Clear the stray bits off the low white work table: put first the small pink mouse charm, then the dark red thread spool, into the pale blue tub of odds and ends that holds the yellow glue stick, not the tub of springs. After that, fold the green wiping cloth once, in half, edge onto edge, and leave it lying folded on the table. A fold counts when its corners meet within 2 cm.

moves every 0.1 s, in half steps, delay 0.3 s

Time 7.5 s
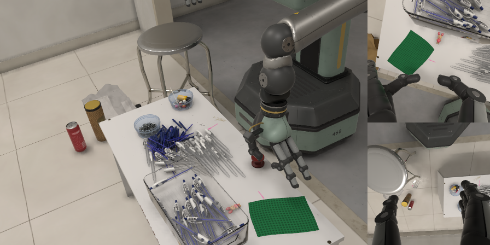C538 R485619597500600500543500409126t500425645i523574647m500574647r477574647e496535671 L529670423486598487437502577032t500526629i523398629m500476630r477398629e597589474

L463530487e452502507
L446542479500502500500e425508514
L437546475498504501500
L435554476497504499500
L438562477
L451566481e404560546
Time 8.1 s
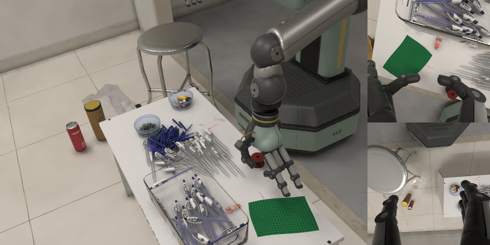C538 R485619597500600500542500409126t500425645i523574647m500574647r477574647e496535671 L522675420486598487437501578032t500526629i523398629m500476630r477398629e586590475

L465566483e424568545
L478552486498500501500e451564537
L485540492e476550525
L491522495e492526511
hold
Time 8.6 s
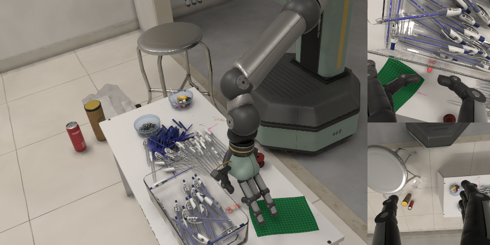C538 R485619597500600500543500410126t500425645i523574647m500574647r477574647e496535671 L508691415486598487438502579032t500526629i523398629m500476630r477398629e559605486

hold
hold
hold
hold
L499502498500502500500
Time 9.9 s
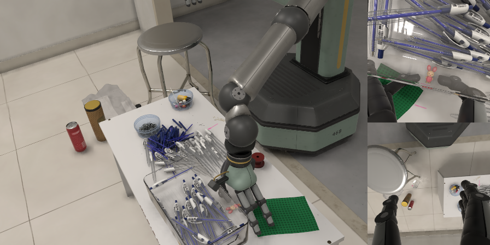C538 R485619597500600500543500409126t500425645i523574647m500574647r477574647e496535671 L506697414486598487439502579032t500526629i523398629m500476630r477398629e556612490

L499512498
L499512498
L497502499
L500500500
hold
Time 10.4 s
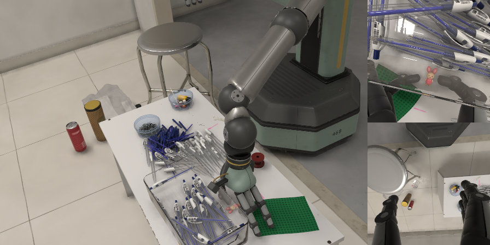C538 R485619597500600500543500409126t500425645i523574647m500574647r477574647e496535671 L506699414486598485439503579032t500526629i523398629m500476630r477398629e555614490

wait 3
Lt500499500m500501500
Lt500496500m500505500
Lt500495500
Lm500505500
Lt500497500m500505500
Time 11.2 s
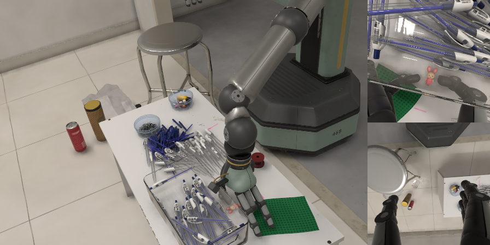C538 R485619597500600500543500409126t500425645i523574647m500574647r477574647e496535671 L506699413486598485439503579032t500526629i523398629m500476630r477398629e555613490

Lt500497500m500505500
Lt500497500m500505500
Lt500496500m500505500
Lt500496500m500505500
Lt500496499m500505500
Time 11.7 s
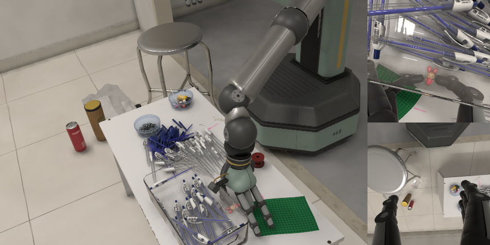C538 R485619597500600500543500409126t500425645i523574647m500574647r477574647e496535671 L506699413486598485439503579019t500521629i523398629m500484630r477398629e555613490

Lt500500499m500501499
Li500503503m500502498r500503503
L497504499i500505504r500505504
Lt500499499
Lt500498499
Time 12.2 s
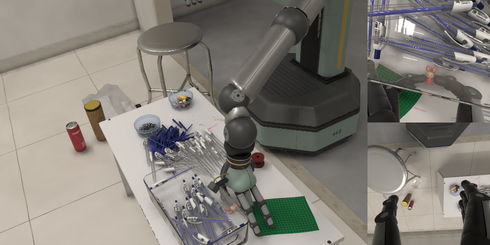C538 R485619597500600500543500409126t500425645i523574647m500574647r477574647e496535671 L506699413486598485439503579013t500518630i523398629m500488631r477398629e555613490

Li500502502r500504503
hold
hold
L498498501i500499499m500502499
L500492500e508480489
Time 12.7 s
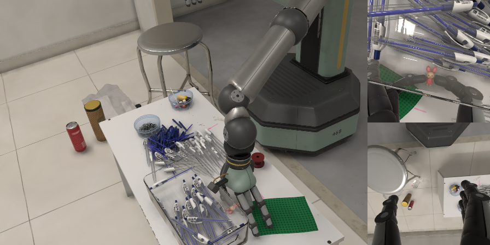C538 R485619597500600500543500409126t500425645i523574647m500574647r477574647e496535671 L506699413487598485439504579013t500518629i523403634m500488630r477401632e555614490

L503476501e518458478
L505460502i500501500m500502500e525446473
L508442507i500502501e539432470
L511442508t500497501i500494495m500501501r500493494e540436472
L505464506t500495501i500493495m500504501
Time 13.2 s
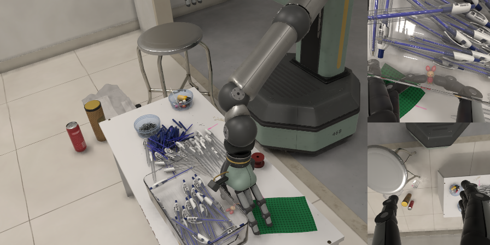C538 R485619597500600500543500409126t500425645i523574647m500574647r477574647e496535671 L507697414487598485439504579010t500517628i523402634m500489629r477404635e557609488

Lt500495501
L498504501t500495500m500505500
Lt500495500
Lt500495500
Lm500500501
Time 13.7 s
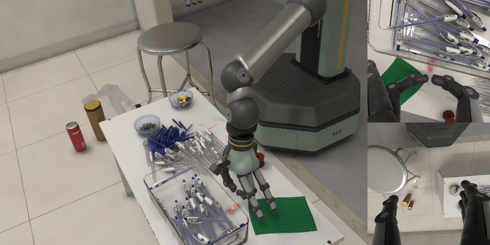C538 R485619597500600500543500409126t500425645i523574647m500574647r477574647e496535671 L508686415486598485439503579003t500513629i523397629m500493631r477399630e564598483

Lt500506508m500494505
Lt500526516m500470517
Lt500550517m500447517
Lt500558508m500446509
Lt500542501m500459498
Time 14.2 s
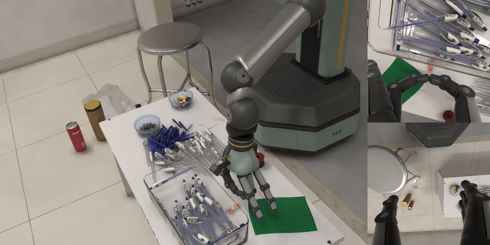C538 R485619597500600500543500409126t500425645i523574647m500574647r477574647e496535671 L508686415486598485439503579000t500510632i523399630m500493633r477398629e563598484

Lm500479496
Lt500508497
Lt500507497
Lt500502498m500501499
L497504499t500498499m500505500
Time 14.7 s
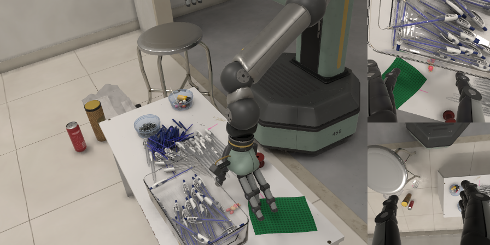C538 R485619597500600500543500409126t500425645i523574647m500574647r477574647e496535671 L508686415486598485439503579124t500570647i523399630m500429648r477398629e563598484

L496508500t500493500m500508500
L496510500502500499500t500491500m500510500
L497508499t500490500m500510500
L497508499t500491499m500510499
L496508500501500502500t500493500m500510500
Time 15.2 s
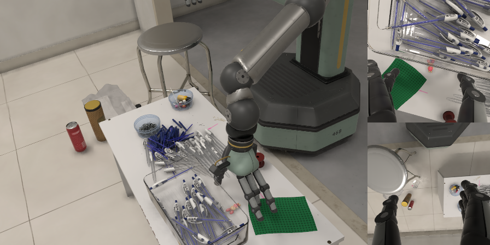C538 R485619597500600500543500409126t500425645i523574647m500574647r477574647e496535671 L508687415486598485439503579121t500570645i523399630m500432647r477398629e563599484

L494508501t500494500m500511500
L496508500502502499500t500494500m500511500
L496508500502502499500t500493500m500512500
L497510499t500492500m500511500
L496510497t500491500m500511500
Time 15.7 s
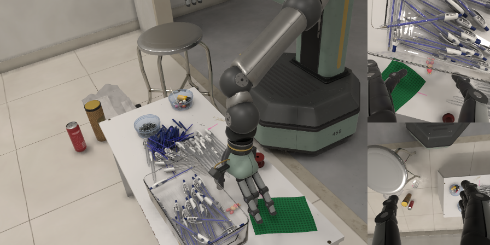C538 R485619597500600500543500409126t500425645i523574647m500574647r477574647e496535671 L507688415486598487439502579093t500558645i523399630m500448647r477398629e561601485

L495508498503500501500t500491500m500512500
L496508500t500491499m500512500
L499510498t500491499m500512500
L497510499t500491500m500505500
L496508500502500499500t500491500m500505500
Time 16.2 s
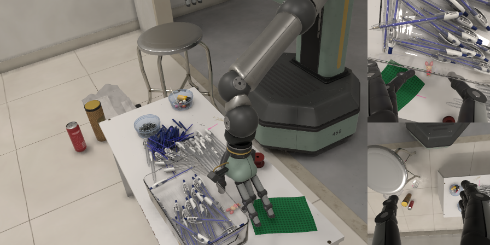C538 R485619597500600500543500409126t500425645i523574647m500574647r477574647e496535671 L506690415485598488439500580065t500548646i523399630m500465647r477398629e558605487

L496508500t500490500
L497510499t500488500m500503500
L499510498503500501500t500491500m500501500
L497508499t500492498i500501500m500514496r500501502
Lt500499500i500499499m500501500r500499500
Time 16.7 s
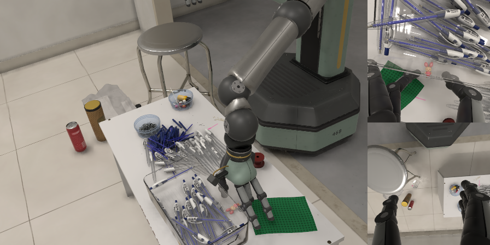C538 R485619597500600500543500409126t500425645i523574647m500574647r477574647e496535671 L506692415486598490439499580041t500535645i523399630m500476647r477398629e556608489

Lt500497500
Li500496496
hold
hold
L499506498497500499500t500499500i500498498m500499500
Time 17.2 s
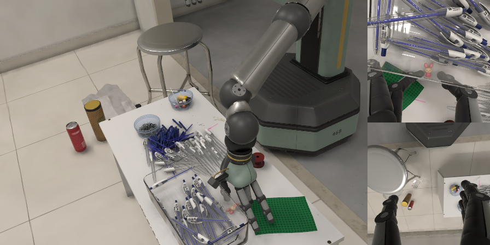C538 R485619597500600500543500409126t500425645i523574647m500574647r477574647e496535671 L506694415485598491439498580028t500526645i523400632m500481646r477397629e556610489

L498508496496498497500
L499510498
L497510499
L499502498i500498498
hold
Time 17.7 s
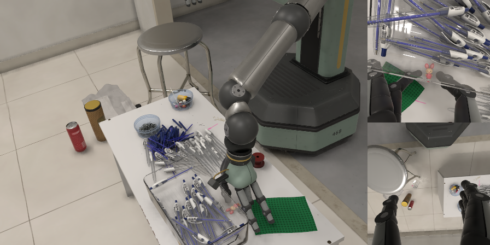C538 R485619597500600500543500409126t500425645i523574647m500574647r477574647e496535671 L506695414486599490439500579028t500524645i523401633m500478647r477398630e556610489

hold
Li500498498
Lt500500501
hold
Lt500499500i500493494m500501500
L495502498499500503500t500496500i500493494m500505500
L494502496498500505500t500494500
L494502496m500505500
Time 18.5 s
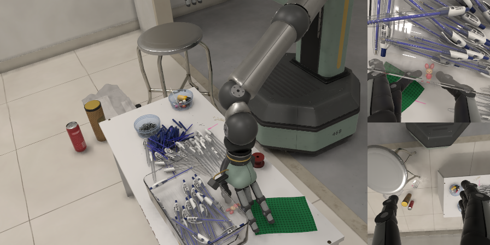C538 R485619597500600500543500409126t500425645i523574647m500574647r477574647e496535671 L506695414486599490439500579028t500524645i523404635m500478647r477398630e556611489

Lt500495500m500505500
Lt500495500m500505500
Lt500495500m500505500
Lt500495500m500505500
Lt500495500m500505500
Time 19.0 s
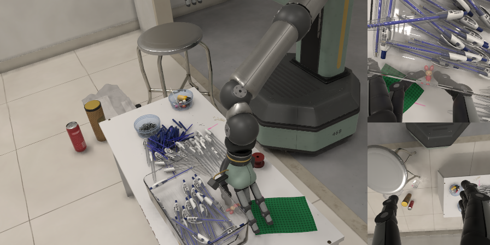C538 R485619597500600500543500409126t500425645i523574647m500574647r477574647e496535671 L505695414484598489439499579015t500518645i523399631m500485647r477398630e556610489

Lt500498499m500503499
Lt500498499i500501500m500504498r500501501
Lt500496498i500502501m500506497r500503502
Li500502501r500503503
L499502503m500504499r500503502
L500502509501500497500i500498498r500505503
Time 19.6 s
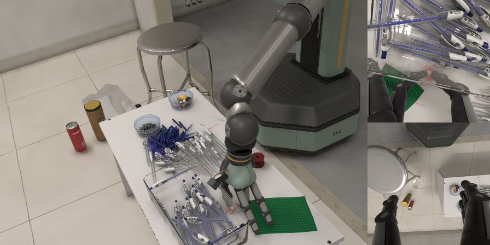C538 R485619597500600500543500409126t500425645i523574647m500574647r477574647e496535671 L505695414484598489439499579007t500514645i523400631m500489647r477398630e556610489

L503504516504500494500
L505504524507500492500r500503503
L506504531508500489500
L507504532507500488500
L507504534507500488500i500496497r500499499
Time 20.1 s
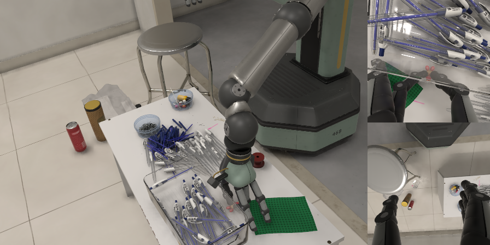C538 R485619597500600500543500409126t500425645i523574647m500574647r477574647e496535671 L506695415485598489439499579004t500512644i523407637m500490646r477405635e556609489

L505504529508500489500
L504504522507500492500
L502502513
L501498506
L499492503
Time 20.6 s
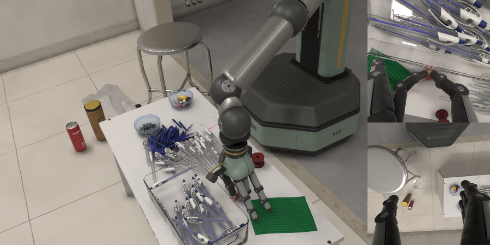C538 R485619597500600500543500409126t500425645i523574647m500574647r477574647e496535671 L508695423494600496439500579004t500512644i523406637m500490646r477406636e554607490

L498486501
L497482499m500502499r500496497
L499480498t500499500
L498480501t500500501i500493494m500500501r500490492
L498482501t500498501m500502501
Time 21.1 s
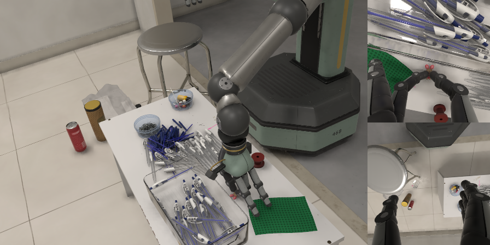C538 R485619597500600500543500409126t500425645i523574647m500574647r477574647e496535671 L508693425496600498439499579000t500510644i523404635m500493645r477407637e554605490

L500490500t500497501
Lt500496500
Lt500498499i500499499m500504498r500499499
L497502499t500497499i500502501m500505498r500501501
Li500503503r500502502
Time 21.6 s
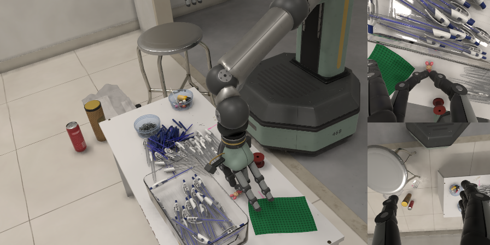C538 R485619597500600500543500409126t500425645i523574647m500574647r477574647e496535671 L508688425496600498439499579000t500510645i523399630m500494647r477399631e555601489

Li500502502m500505498r500502502
Lt500498499
Lt500506502m500496502
Lt500523506i500498498m500474506r500499499
Lt500546506i500497497m500458506r500497497
Lt500557499i500496496m500440498r500496496
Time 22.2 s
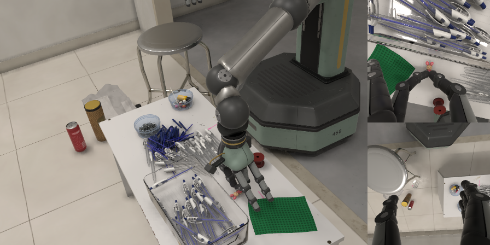C538 R485619597500600500543500409126t500425645i523574647m500574647r477574647e496535671 L508688425496600498439499579000t500509645i523402633m500494646r477401633e554601489

Lt500540497i500496496
Lt500527494i500497498m500472493
Lt500516495
Lt500509497i500496496
Lt500504498m500500499
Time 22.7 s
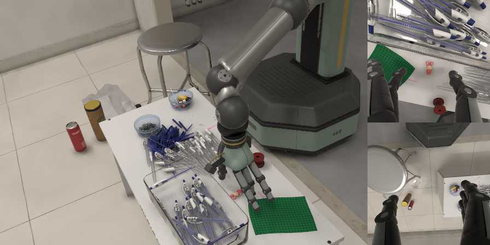C538 R485619597500600500543500409126t500425645i523574647m500574647r477574647e496535671 L508688425496600498439499579106t500560650i523402633m500437650r477398630e554601489

Lt500498499m500505500
L498504501t500494499m500508500
L498506501t500492499m500510500
L497506499t500490499m500510500
L497506499t500492499m500510500
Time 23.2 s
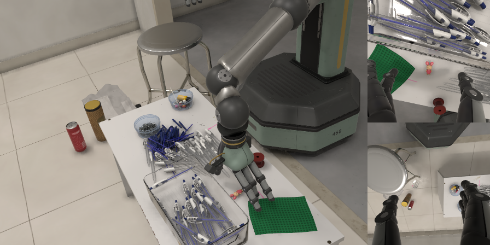C538 R485619597500600500543500409126t500425645i523574647m500574647r477574647e496535671 L508688425496600498439499579126t500572646i523398629m500428647r477397629e554601489

Lt500493500m500510500
L498506501t500494500m500511500
L497506499t500494500m500511500
L497506499498500501500t500493500m500511496
L497506499t500492499m500511491
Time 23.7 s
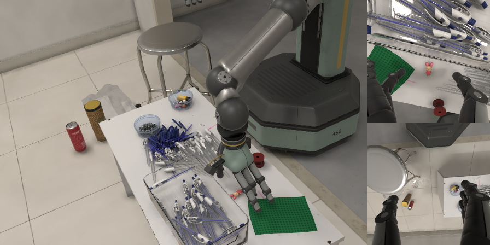C538 R485619597500600500543500409126t500425645i523574647m500574647r477574647e496535671 L508689425496600498439499579098t500560645i523398629m500444647r477397629e554602490

Lt500491499m500511487
L498506501t500491498m500510488
L498506501t500491494m500510492
Lt500491492m500510497
L497504499t500491488m500506499
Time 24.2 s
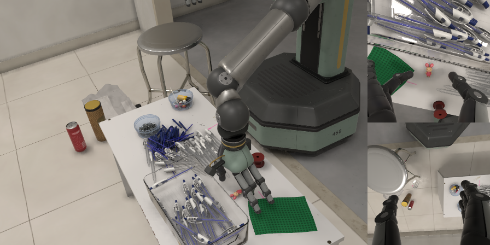C538 R485619597500600500543500409126t500425645i523574647m500574647r477574647e496535671 L508690425496600498439499579073t500552645i523398629m500461640r477397629e555603489

L497504499t500491489m500505500
L498506501497500499500t500490492m500503500
Lt500492496
L497508499t500493499
L497514499t500494501m500501500
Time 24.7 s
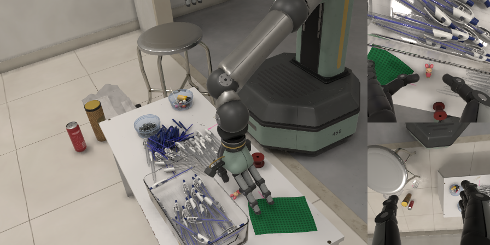C538 R485619597500600500543500409126t500425645i523574647m500574647r477574647e496535671 L508691425496600498439499579044t500536635i523398629m500475631r477397629e554603489

L498516501t500496501
L499516498
L499518498
L498518501
L497516499e495516504
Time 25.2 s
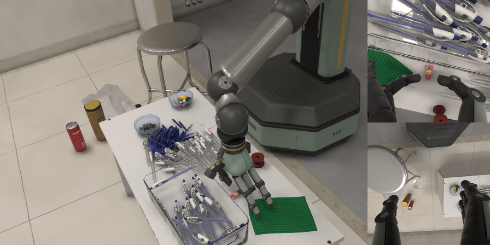C538 R485619597500600500543500409126t500425645i523574647m500574647r477574647e496535671 L508693425496600496439500579030t500525629i523398629m500478631r477397629e554604489

L497514499e496516506
L498512501
hold
hold
hold
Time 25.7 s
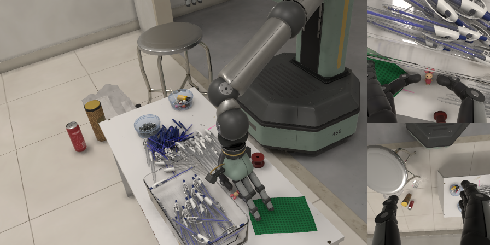C538 R485619597500600500543500409126t500425645i523574647m500574647r477574647e496535671 L508697425496600496439500579029t500524629i523398629m500478631r477397629e553609491

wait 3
L499502498
L499504498
hold
L498504501
hold
hold
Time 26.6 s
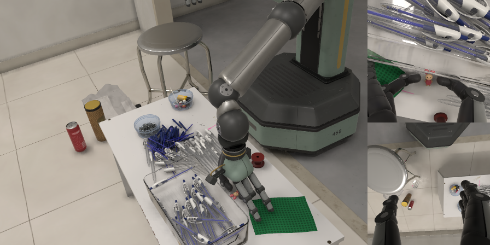C538 R485619597500600500543500409126t500425645i523574647m500574647r477574647e496535671 L508698425496600496439500579029t500524629i523398629m500478631r477397629e553609491

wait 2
L498504501503500501500
L498506501
L497508499
L497508499
L499508498
L500502500
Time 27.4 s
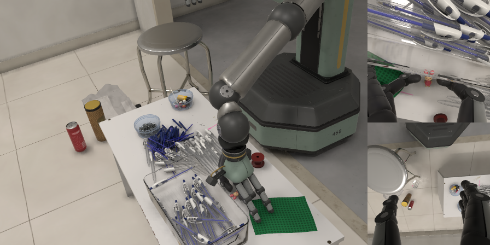C538 R485619597500600500543500409126t500425645i523574647m500574647r477574647e496535671 L508699425496600498439499579029t500524629i523398629m500478631r477397629e553610491

hold
hold
L497502499
hold
hold
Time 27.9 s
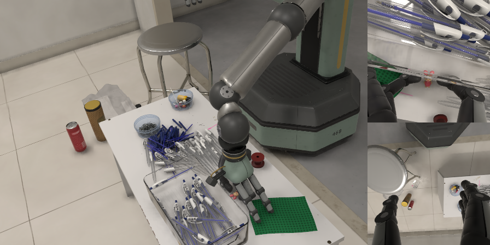C538 R485619597500600500543500409126t500425645i523574647m500574647r477574647e496535671 L508699425496600498439499579028t500524629i523398629m500478630r477397629e553610491

Lt500499500m500502500
Lt500497500m500505500
Lt500496500
L499504498t500496500m500505500
Lt500496500m500505500
L500504500500500500500m500505500
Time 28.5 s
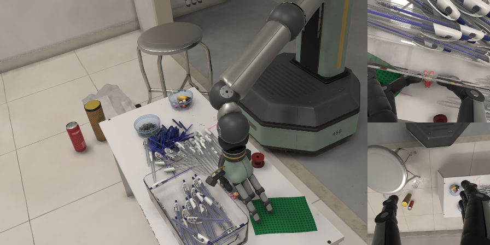C538 R485619597500600500543500409126t500425645i523574647m500574647r477574647e496535671 L508699425495600498439499579024t500522629i523398629m500481630r477397629e553610491

Lt500497500m500505500
Lt500501500m500500501
Lt500499499i500502502m500502499r500502502
Li500503503r500503503
Li500504504m500502499r500504504
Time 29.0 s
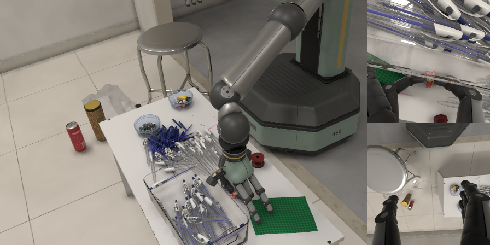C538 R485619597500600500543500409126t500425645i523574647m500574647r477574647e496535671 L508699425495600498439499579014t500519629i523398629m500487631r477397629e553610491

Lt500499500i500505504r500506505
Li500503503r500505504
Li500502501m500502500r500503503
Li500502502r500505504
Lt500498500
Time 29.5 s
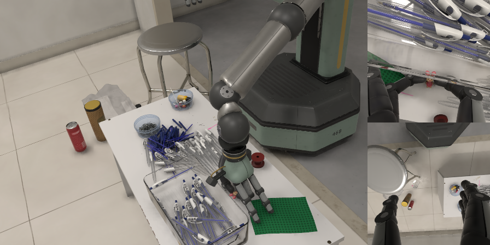C538 R485619597500600500543500409126t500425645i523574647m500574647r477574647e496535671 L508699425496600497439500579013t500518628i523401633m500488630r477399630e553610491

L497502499500500500500i500503502m500502499r500504503
L498500501i500500499r500505504
L498498501504500503500i500500499m500503499
L498494501i500502501r500504503
L498492501
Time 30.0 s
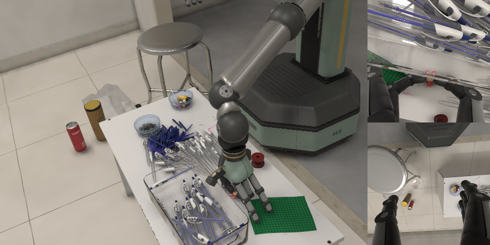C538 R485619597500600500543500409126t500425645i523574647m500574647r477574647e496535671 L508699425496600496439500579013t500518629i523403634m500488631r477401632e553610491

L498486501
L498478501
L499468503
L503458505
L505446511
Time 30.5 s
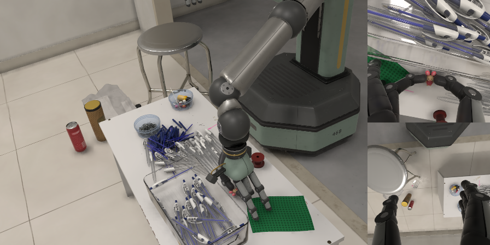C538 R485619597500600500543500409126t500425645i523574647m500574647r477574647e496535671 L508696425495600498439499579012t500518629i523405635m500488631r477405635e554608490

L502436523500502500500
L496436546501510497500
L489442570501520497500
L480464587501524497500
L471482598501526497500
